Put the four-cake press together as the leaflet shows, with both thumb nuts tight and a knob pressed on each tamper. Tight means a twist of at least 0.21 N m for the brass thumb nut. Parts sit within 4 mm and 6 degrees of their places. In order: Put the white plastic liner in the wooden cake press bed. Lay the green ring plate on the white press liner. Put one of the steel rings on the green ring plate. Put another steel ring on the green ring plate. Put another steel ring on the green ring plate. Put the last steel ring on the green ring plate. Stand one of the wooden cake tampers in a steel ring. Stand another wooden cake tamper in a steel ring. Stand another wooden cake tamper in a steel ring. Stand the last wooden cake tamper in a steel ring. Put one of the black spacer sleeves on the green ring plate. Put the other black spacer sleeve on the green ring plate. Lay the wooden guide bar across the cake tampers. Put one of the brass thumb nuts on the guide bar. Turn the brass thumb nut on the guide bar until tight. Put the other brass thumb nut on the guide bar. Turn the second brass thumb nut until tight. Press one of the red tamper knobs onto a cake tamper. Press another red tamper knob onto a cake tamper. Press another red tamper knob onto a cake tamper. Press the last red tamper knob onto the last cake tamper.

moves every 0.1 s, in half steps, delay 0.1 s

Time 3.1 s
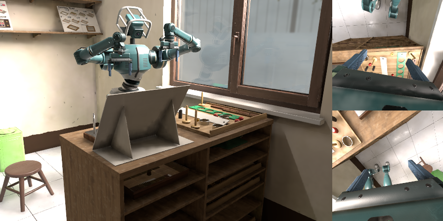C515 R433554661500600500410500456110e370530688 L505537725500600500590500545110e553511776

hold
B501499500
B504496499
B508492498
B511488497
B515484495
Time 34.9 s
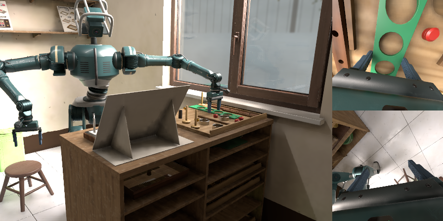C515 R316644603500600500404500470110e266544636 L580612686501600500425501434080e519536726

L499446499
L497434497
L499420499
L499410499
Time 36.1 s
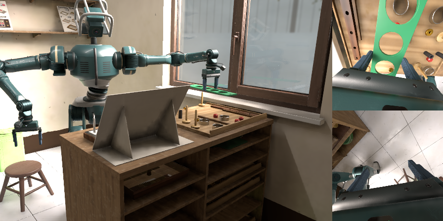C515 R316644603500600500404500470110e266544636 L569577677501600500415501447080e517534731

L436496451501532501500
L433494451500532500500
L432494452499532501500
L430496453499530501500
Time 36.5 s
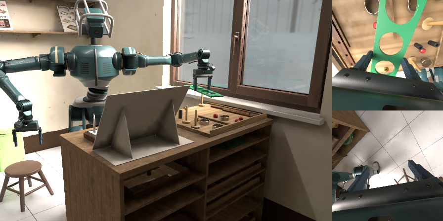C515 R316644603500600500404500470110e265545637 L555576667501600500405501469080e517535731

L430496453501530501500
L430496456501530501500
L432498455499532501500
L433500451499532501500
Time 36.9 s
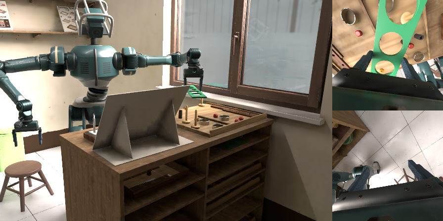C515 R316644603500600500404500470110e265545637 L540575656501600500400501491080e519535727

L433500448500532500500e511494459
L433500448500530500500
L433500448500530500500
L432500449500530500500e508494448
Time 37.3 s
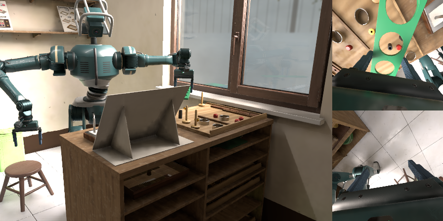C515 R315644603500600500404500470110e266544636 L525575645501600500401501515080e521534719

Re500500500 L432498449499530501500
L433498451499528501500e504492444
Re497504503 L436498451500526500500
L436496448500524500500e499488435
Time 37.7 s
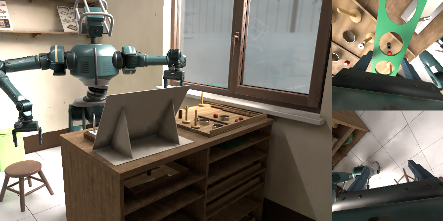C515 R316644603500600500405500470110e266544636 L511576634500600500407500536080e522534707

Re498506504 L436500448500524500500
L435496446499522501500e493484432
Re497506503 L432500446500518500500
L429494443499514501500e483486425
